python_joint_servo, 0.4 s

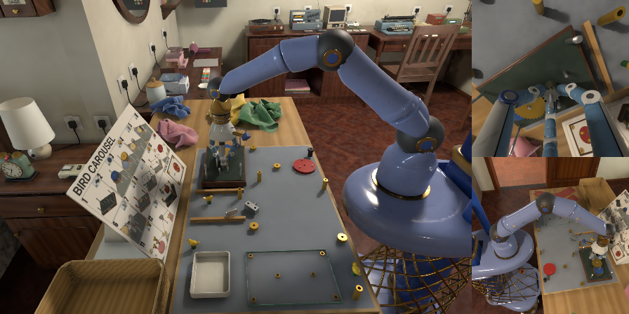R joints 9 44 -9 76 8 61 -48, 600 -143 70, 0 0 -100, 88 48 0, 20, tips 0 -18 147, 17 10 147, -14 9 147. Torso joints 514. Base. Camera 554 653 648, 0 -81 -58, -100 1 -3
arm.servo_j([0.164, 0.774, -0.159, 1.325, 0.132, 1.056, -0.840])
arm.gripper.move(0.020)
arm.move_thumb(0.000, -0.018, 0.147)
arm.move_index(0.017, 0.010, 0.147)
arm.move_middle(-0.014, 0.009, 0.147)
torso.move(0.514)
base.move(0.000, 0.000, 0.000)

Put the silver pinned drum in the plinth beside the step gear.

arm.gripper.move(0.028)
arm.move_thumb(0.000, -0.023, 0.147)
arm.move_index(0.021, 0.012, 0.147)
arm.move_middle(-0.019, 0.011, 0.147)
